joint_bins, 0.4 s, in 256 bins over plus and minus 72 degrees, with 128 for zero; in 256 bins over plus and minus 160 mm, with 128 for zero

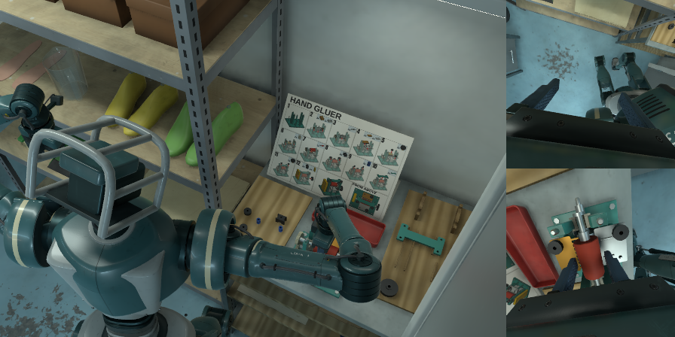R joints 49 109 -76 122 -93 62 -53, 253 -476 105, 0 -1 -100, -93 36 0, 50. L joints 130 60 -75 128 -40 112 -118, 229 221 432, 0 0 -100, -34 -94 0, 110. Torso joints 383. Base. Camera -504 -402 1421, 61 10 -79, 14 -99 -2

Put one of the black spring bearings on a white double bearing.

129 130 130 129 130 130 127 114 128 128 128 128 128 128 128 255 128 128 128 128
